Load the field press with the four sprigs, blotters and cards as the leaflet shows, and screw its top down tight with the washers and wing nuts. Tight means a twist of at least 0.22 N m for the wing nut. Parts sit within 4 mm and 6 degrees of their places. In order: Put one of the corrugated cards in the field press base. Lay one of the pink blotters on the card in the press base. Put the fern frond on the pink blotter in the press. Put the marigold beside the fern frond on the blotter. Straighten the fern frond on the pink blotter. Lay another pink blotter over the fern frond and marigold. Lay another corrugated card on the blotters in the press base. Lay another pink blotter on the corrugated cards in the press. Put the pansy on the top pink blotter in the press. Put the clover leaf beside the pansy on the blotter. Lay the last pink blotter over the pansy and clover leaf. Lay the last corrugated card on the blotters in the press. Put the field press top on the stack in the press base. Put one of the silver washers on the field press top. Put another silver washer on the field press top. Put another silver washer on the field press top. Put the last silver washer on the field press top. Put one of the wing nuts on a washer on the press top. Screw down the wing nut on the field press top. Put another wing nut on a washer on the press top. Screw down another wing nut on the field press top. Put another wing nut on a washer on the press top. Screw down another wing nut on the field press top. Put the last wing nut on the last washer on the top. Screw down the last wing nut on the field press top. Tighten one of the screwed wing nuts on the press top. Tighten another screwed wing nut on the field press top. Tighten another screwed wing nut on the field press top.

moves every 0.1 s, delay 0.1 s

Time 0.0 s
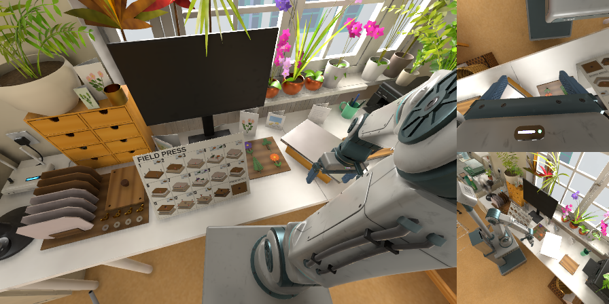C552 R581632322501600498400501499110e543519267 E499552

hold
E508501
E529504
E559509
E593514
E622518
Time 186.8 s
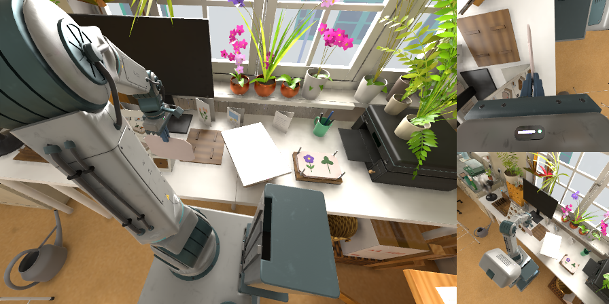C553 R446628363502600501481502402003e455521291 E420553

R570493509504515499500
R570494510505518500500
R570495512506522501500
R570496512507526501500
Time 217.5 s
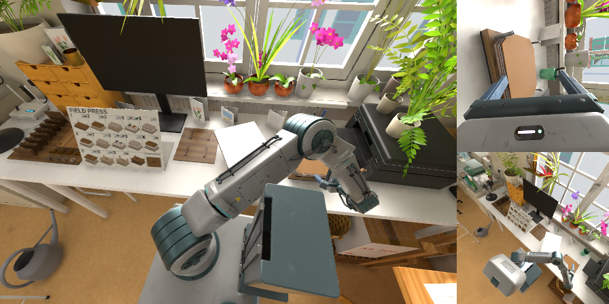C553 R600664359483545588505412547110e547580323 E420553

R500466495476500502500e469469518
R499461498471500503500
R499463497472500503500
R499470497478500502500
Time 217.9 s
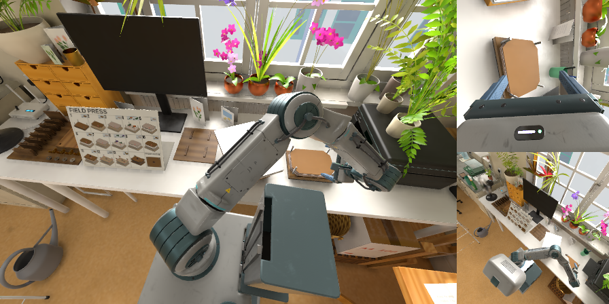C553 R600648356481574564508436576110e534566330 E420553

R500479498485500501500
R500489499492500501500
hold
hold
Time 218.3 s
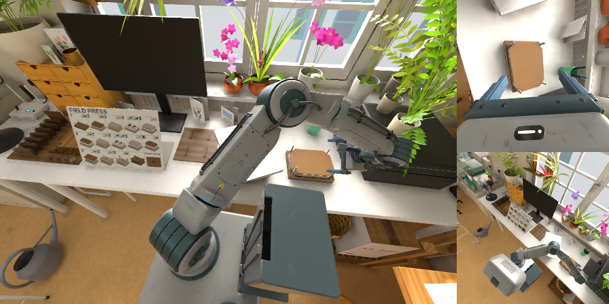C553 R600643356480582553509448585110e530563332 E420553

hold
hold
B502500501
B508500501
R500500500 B517500501
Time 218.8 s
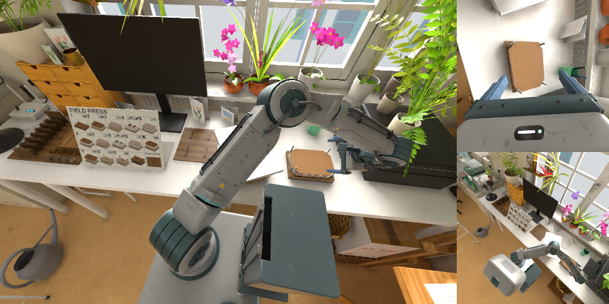C553 R599643356480582553509448585110e529563332 E420553

B526500500
B535500500
B543500500
B551500500
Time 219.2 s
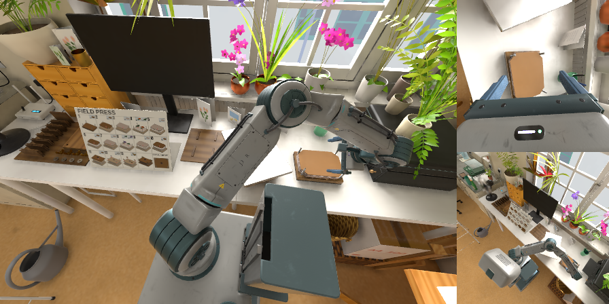C553 R600643356480582553509448585110e532564332 E420553

B557500500
B563500500
B567500500
B570500500
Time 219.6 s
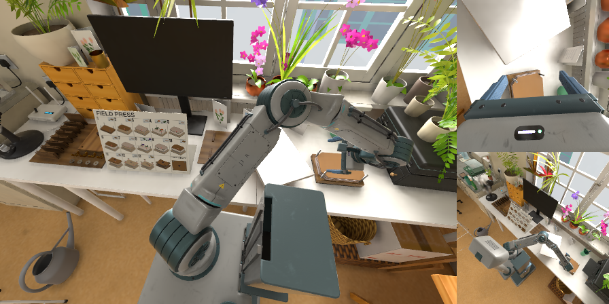C553 R600643356480582553509448585110e533564332 E420553

B572500501
B574500501
B574500501
B572500500
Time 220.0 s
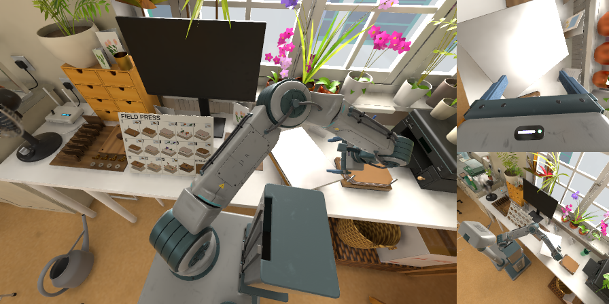C553 R600643356480582553509448585110e530564332 E420553

B569500500
B566500500
B561500501
B555500501
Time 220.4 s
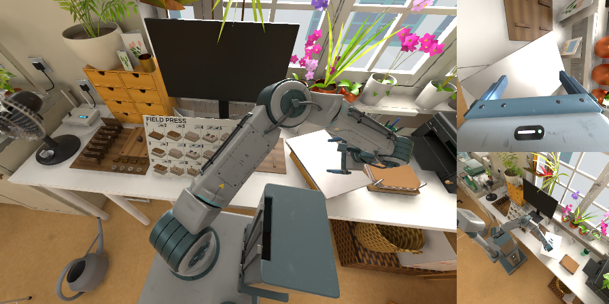C553 R600643356480582553509448585110e533564332 E420553

B548500501
B541500500
B533500500
B524500500
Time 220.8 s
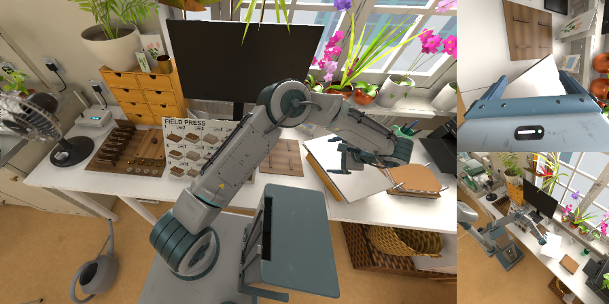C553 R600643356480582553509448585110e532564332 E420553

B514500500
hold
hold
R499499500500500500460 B500500500
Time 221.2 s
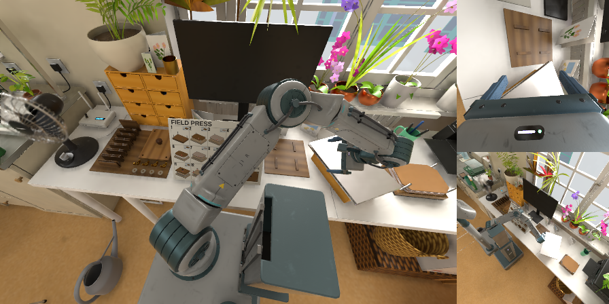C553 R600643356480582553509448585110e530564332 E420553

R490492504499500499460
R480482509497501497460
R467472516494501496482
R456466521493501495500
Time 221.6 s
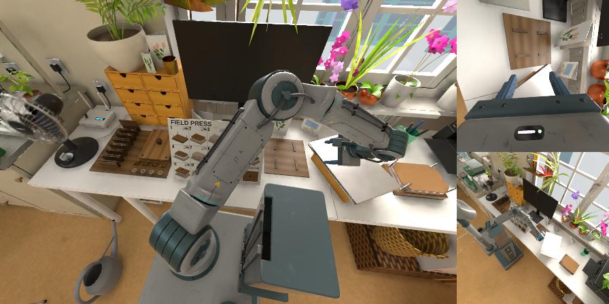C553 R594638358482584551509450586057e525560333 E420553

R448464524493502494500e433464506
R444465524493502494500e430467501
R442468525493501495500e432471496
R441472526493501496500e435475491
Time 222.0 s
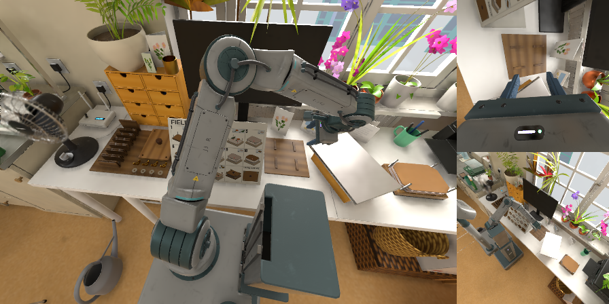C553 R573624368491590543507458590056e499545336 E420553

R441476528494501496500e438481488
R440478529495501496500e441486487
R439481528495501496500
R438485527495501497500
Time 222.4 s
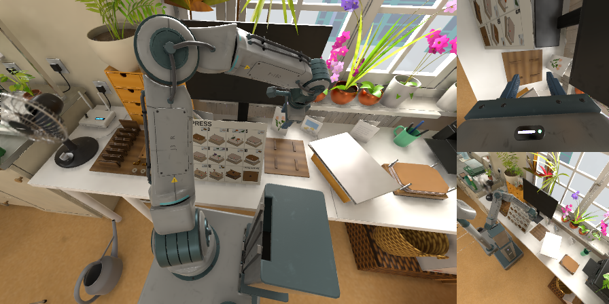C553 R548614380497593535506465593056e473537331 E420553

R437490528496501498500e450500489
R436493530497501498500e452505492
R435496531497500498500e453509493
R434497530498500498500e456511494
